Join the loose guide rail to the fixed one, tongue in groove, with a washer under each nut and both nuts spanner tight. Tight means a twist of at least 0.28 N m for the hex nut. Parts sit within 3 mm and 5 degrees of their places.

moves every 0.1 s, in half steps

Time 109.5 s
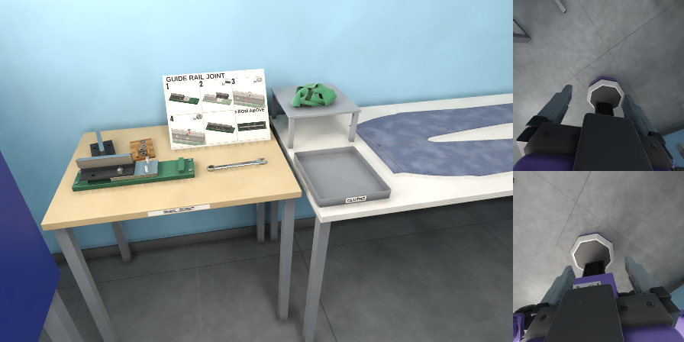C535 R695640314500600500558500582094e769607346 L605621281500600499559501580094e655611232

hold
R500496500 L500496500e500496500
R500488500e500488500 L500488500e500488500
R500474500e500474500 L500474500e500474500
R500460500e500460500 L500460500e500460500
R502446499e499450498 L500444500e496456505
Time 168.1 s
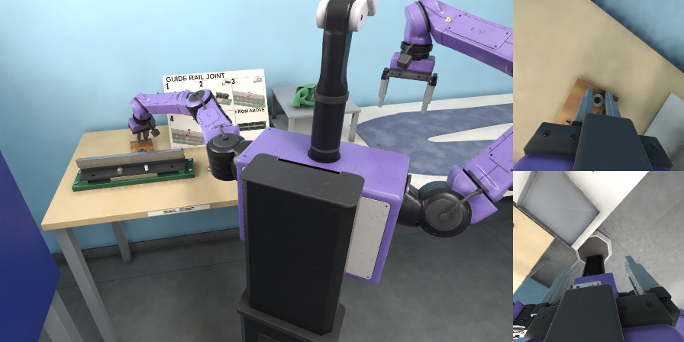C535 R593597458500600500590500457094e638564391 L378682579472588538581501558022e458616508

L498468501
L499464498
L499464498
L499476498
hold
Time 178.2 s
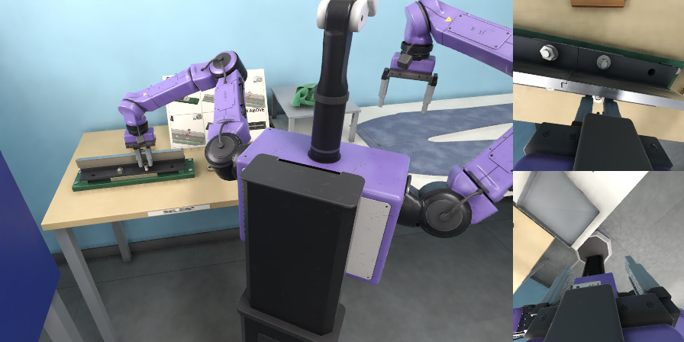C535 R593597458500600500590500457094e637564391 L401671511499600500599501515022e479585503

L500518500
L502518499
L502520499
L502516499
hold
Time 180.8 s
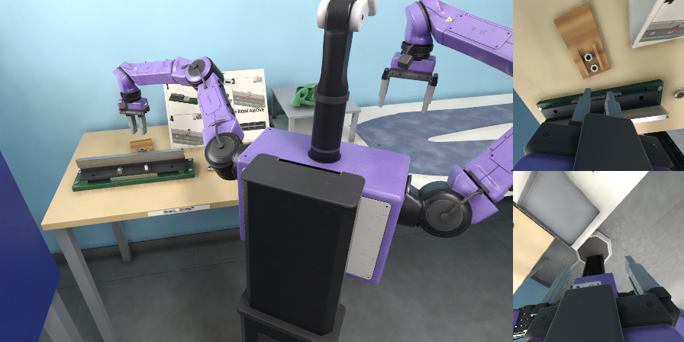C535 R593597458500600500590500457094e638564391 L390656544500600500597500476028e462589503

L480592562503520501500
L489606532503510501500
L496602513e489558514
L500576504
L500544500
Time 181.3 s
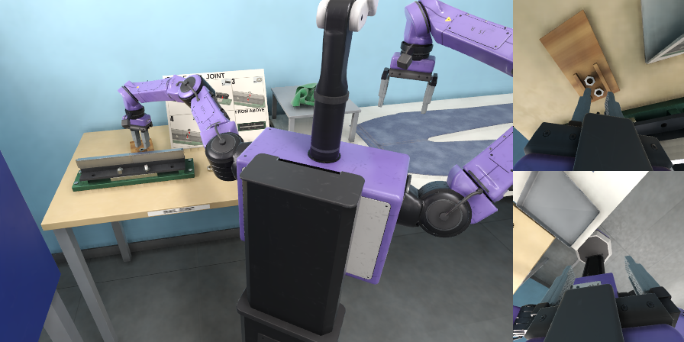C535 R593597458500600500590500457094e638564391 L387676552499600500595500468028e454603505

hold
hold
hold
L501500497500472500500
L500500496500442500500
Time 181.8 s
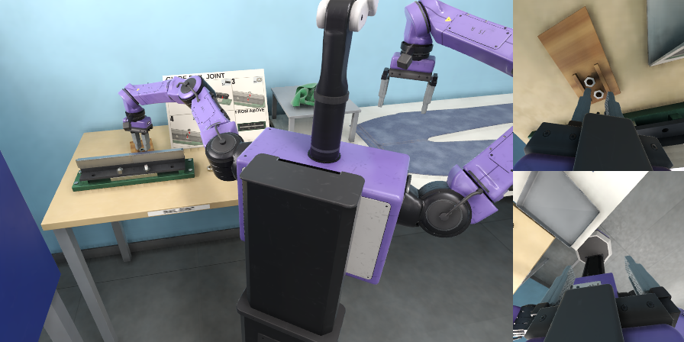C535 R593597458500600500590500457094e638564391 L387678552499600500597501475028e454604505

L499502494500404500500
L497504490500380500500e508504503
L499506489500366500500e506504504
L499506489500362500500e506504504
L499506489500360500500e506504504
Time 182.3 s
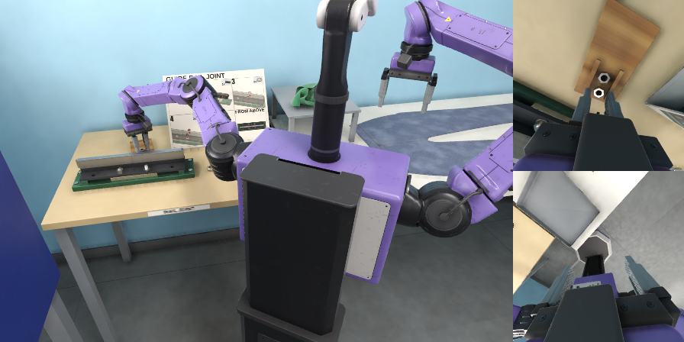C535 R593597458500600500590500457094e638564391 L387679550499600500585501553028e456604506

L497506490500360500500e504504503
L497506490500362500500e504506503
L497506495500368500500e498506501
L499504498500390500500
L501502502500416500500
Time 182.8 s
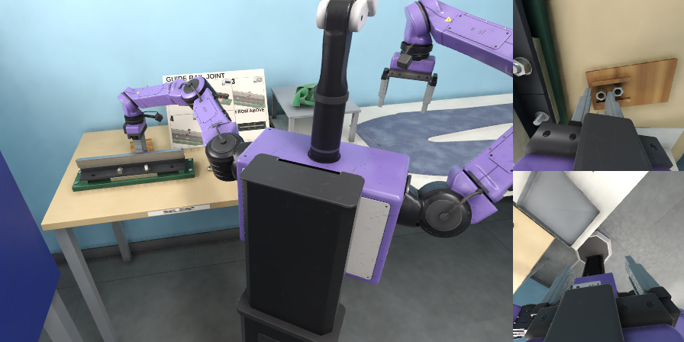C535 R593597458500600500590500457094e638564391 L387680549500600499496501600028e456605506

L501500502500450500500
L500500500
hold
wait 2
L498502501500502500500
L496506502500504500500
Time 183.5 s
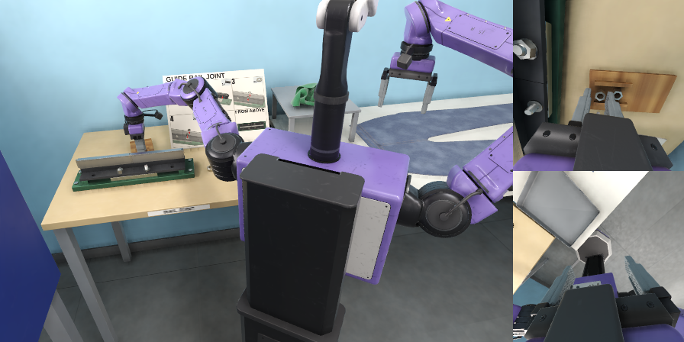C535 R593597458500600500590500457094e637564391 L387680550500600499480501598028e456605506

L496512502
L498514501
L501514502
L503512501
L503514501
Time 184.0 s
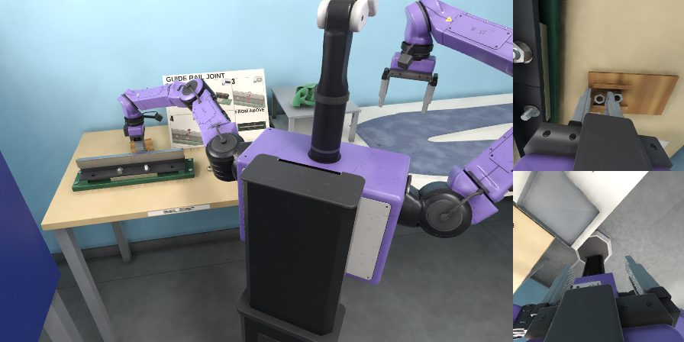C535 R593597457500600500590500457094e638564391 L387682550500600499482501598028e455606506

L501514502
hold
hold
hold
hold
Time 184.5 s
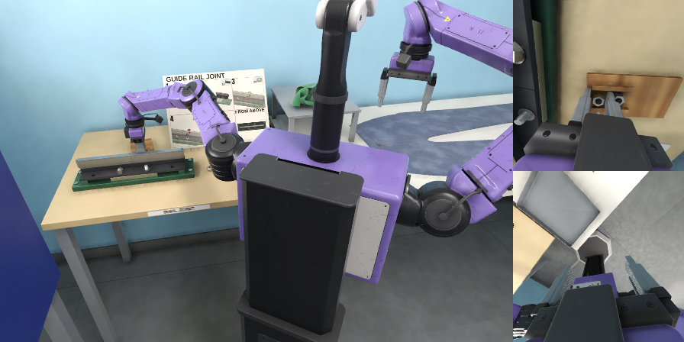C535 R593597458500600500590500457094e637564391 L387684550500600499482501598028e455607506

L501498497500500500472
L500502500
hold
hold
L500498500
L500492500
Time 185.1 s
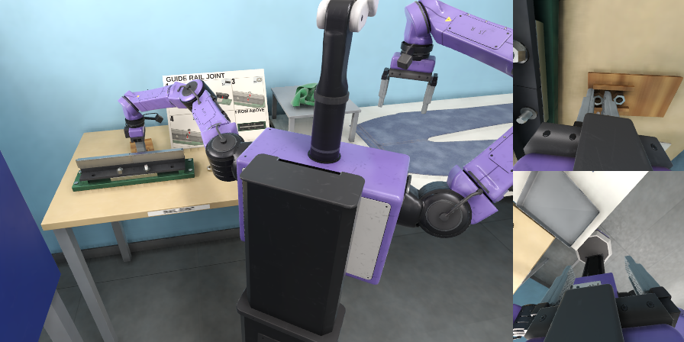C535 R593597458500600500590500457094e637564391 L387684550500600499482501598018e455607506

L500484500
L499474498
L499466498
L500464500e506488499
L500472500
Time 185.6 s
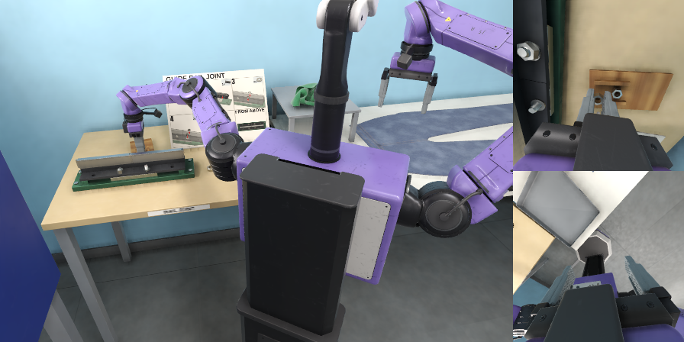C535 R593597458500600500590500457094e637564391 L387678550500600499482501598018e455604506

L500484500
hold
hold
hold
L507478487502518499500
L511458474502538499500
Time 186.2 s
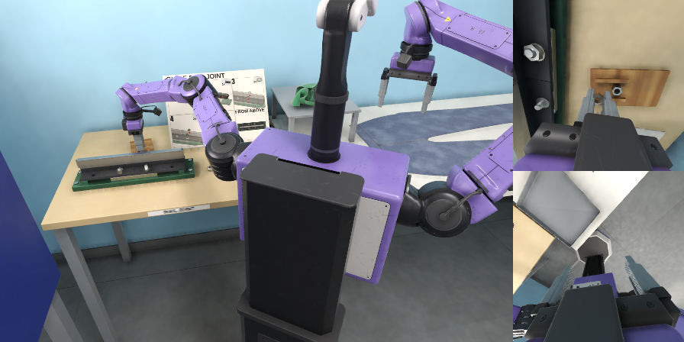C535 R593597458500600500590500457094e638564391 L387676549500600499484501599018e456603506

L520444461500560500500
L526446453498574501500e548450498
L528462450498580501500e551460499
L529480447498584501500e549468500
L527494448497584499500e543472496
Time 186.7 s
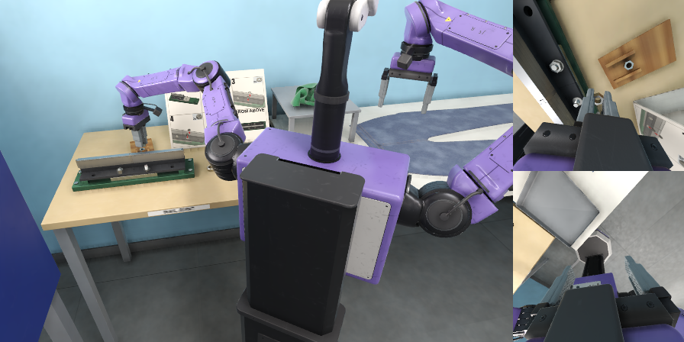C535 R593597458500600500590500457094e638564391 L393666538499600500541500591018e466593505

L527500448497584499500e538476496
L527500448499584498500e536478495
L526502449500582500500
L523512457500570500500
L518520469498552501500
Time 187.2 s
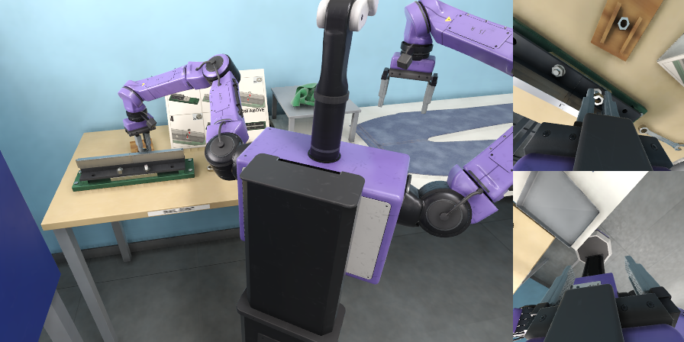C535 R593597458500600500590500457094e638564391 L398667528499600500585501553018e474588505

L511520481497530499500
hold
hold
L502500499500502500500
hold
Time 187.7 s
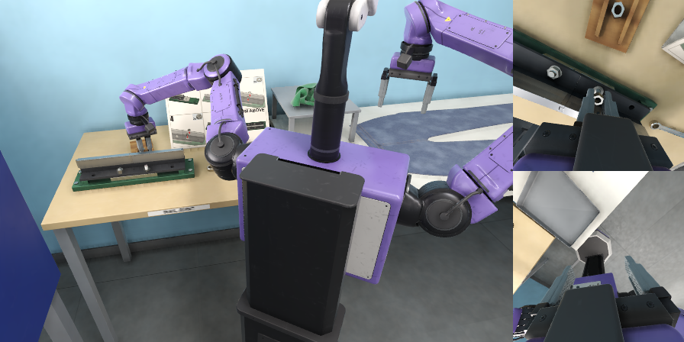C535 R593597458500600500590500457094e638564391 L399669526499600499590501544018e475588505

hold
L498500501
L496504500
L496506500
L498508501
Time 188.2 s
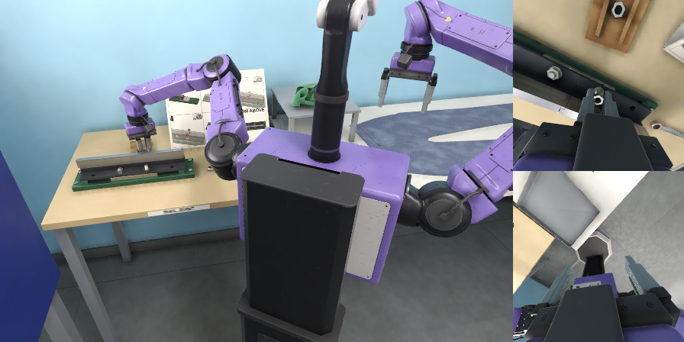C535 R593597458500600500590500457094e638564391 L398670526499600500590501544018e475588505

L499510503
L501512502
L500514500
L499514498
hold
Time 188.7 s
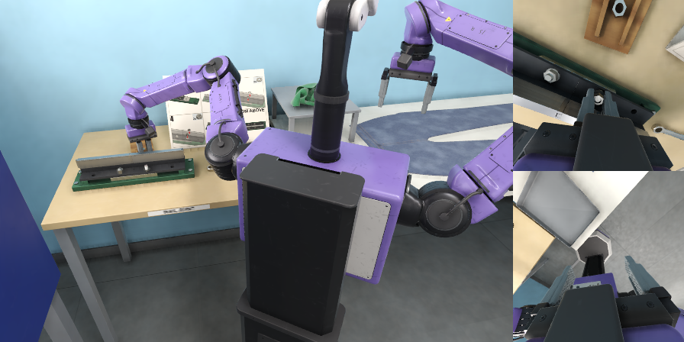C535 R593597458500600500590500457094e638564391 L398673526499600500590501544018e474589505

hold
hold
hold
L501502502500524500500e504506503
L501502502500548500500
L501502502500568500500
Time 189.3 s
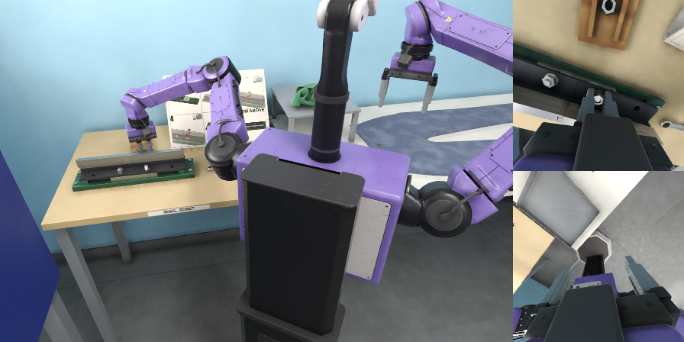C535 R593597458500600500590500457094e638564391 L398673526499600500596501529018e474590505

L501500502500574500500e500500500
L501502502500574500500
L501502502500570500500
L501502502500550500500
L499502503500526500515
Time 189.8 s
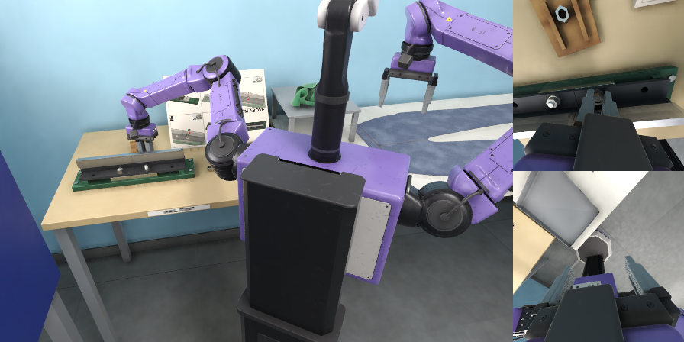C535 R593597458500600500590500457094e638564391 L399673526499600500599501483018e474589505

L499502503500508500507
L499502503
L503500514500492500500
L503502528500480500500
L498506535500454500500e493518508
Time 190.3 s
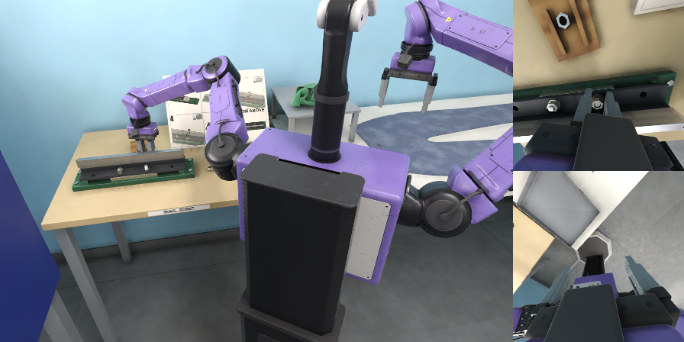C535 R593597458500600500590500457094e638564391 L399673529499600500599501486025e474589505

L487510531500434500475e486522507
L472506516500444500500e476520506
L460500500
L463498485
L474498480
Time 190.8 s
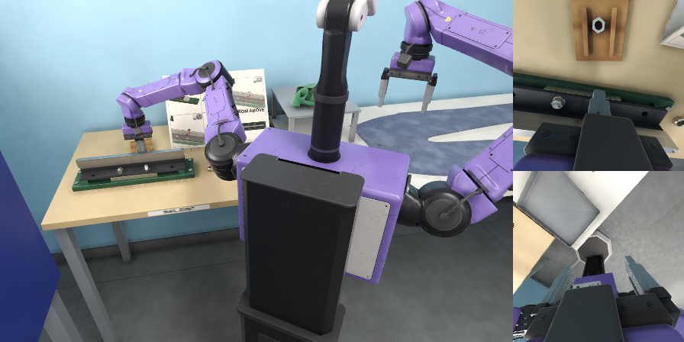C535 R593597458500600500590500457094e638564391 L393674531500600500599500515000e468593506

L490498480
L500498482
L509500487
L515500490
L513500500
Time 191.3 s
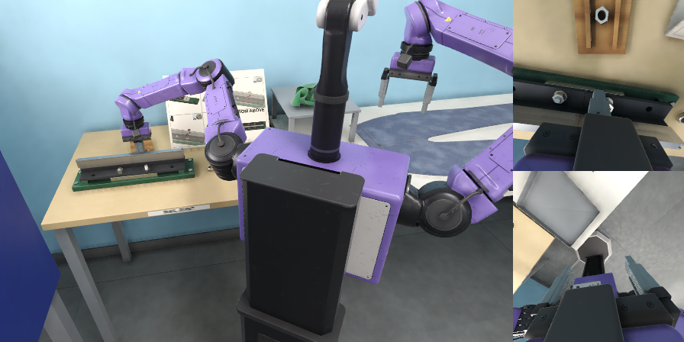C535 R593597458500600500590500457094e638564391 L394674528499600500599501515000e469592505

L513500507500498500500
L512500510
L517500512
L533500512
L547502510
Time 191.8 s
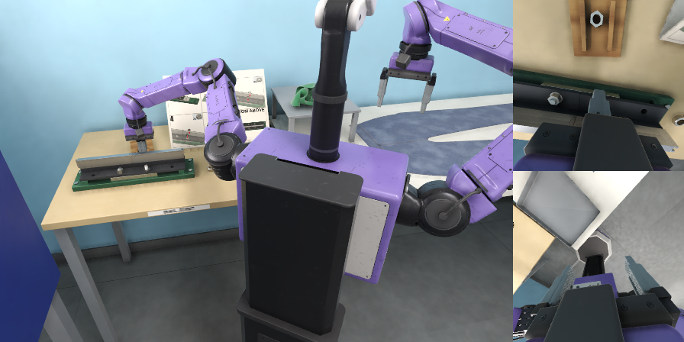C535 R592597458500600500590500457094e638564391 L395674530499600500599501516000e471591506

L548500502e538496501
L535500494
L517498489
L510498488
L511498495
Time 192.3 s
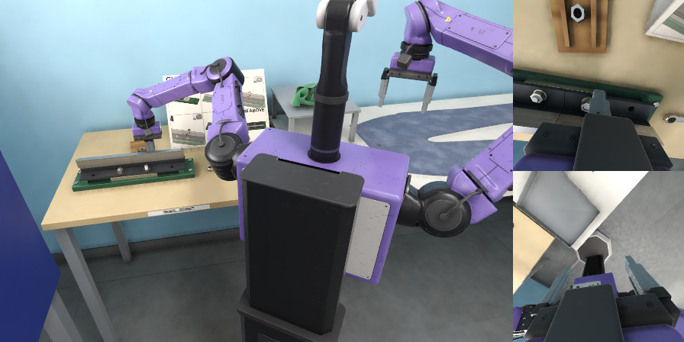C535 R593597458500600500590500457094e637564391 L402675530499600500599501515000e477590506

L512496501
L499496512
L482498518
L456502511
L438504498
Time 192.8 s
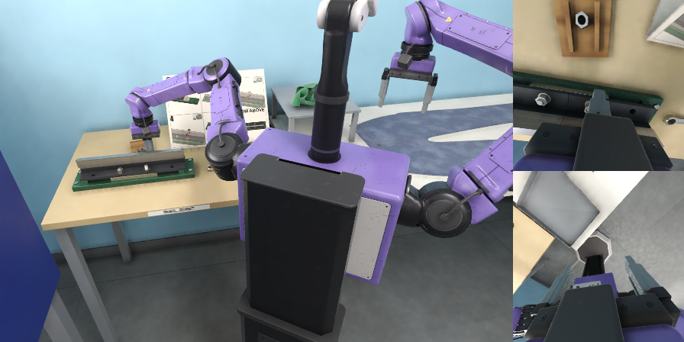C535 R593597458500600500590500457094e637564391 L399674532500600500599501515000e474591506

L442502483e455514500
L460500473
L488498477
L508498485
L514498497
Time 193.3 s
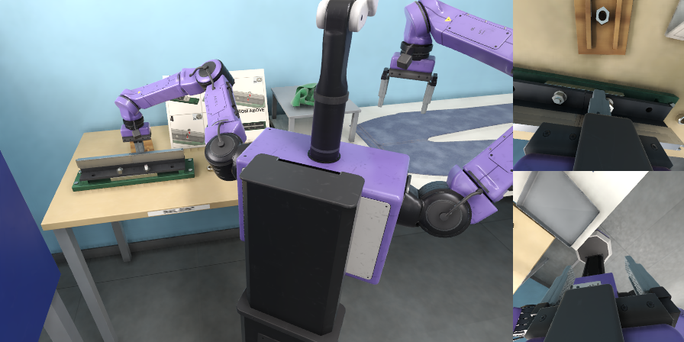C535 R593597458500600500590500457094e638564391 L393674528500600500599500515000e469592506

L512500505
L510500511
L516500514
L530500514
L541500510
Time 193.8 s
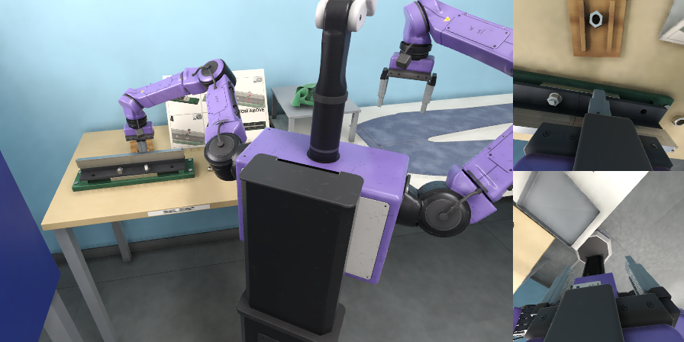C535 R593597458500600500590500457094e638564391 L396674530499600500599501515000e471592506

L539500502
L531500495
L520498490
L514498488
L515498495
